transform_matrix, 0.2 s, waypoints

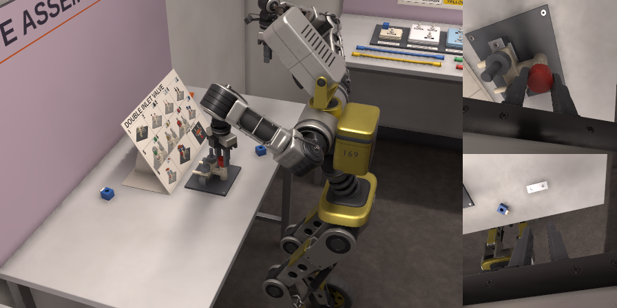R 321 -299 321, 0 0 -100, 1 -100 0, 22. L 368 67 90, 0 -1 -100, -87 49 0, 33. Base. Camera -211 1453 1190, 30 -76 -58, -94 -35 -2
right matrix: 1.000 0.010 -0.001 0.321 0.010 -1.000 -0.001 -0.299 -0.001 0.001 -1.000 0.321; gripper: 0.022
left matrix: -0.491 -0.871 -0.002 0.368 -0.871 0.491 -0.008 0.067 0.008 -0.002 -1.000 0.090; gripper: 0.033
base: 0.000 0.000 0.000

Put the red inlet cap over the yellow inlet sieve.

left matrix: -0.495 -0.869 -0.001 0.368 -0.869 0.495 -0.007 0.067 0.007 -0.003 -1.000 0.088; gripper: 0.000
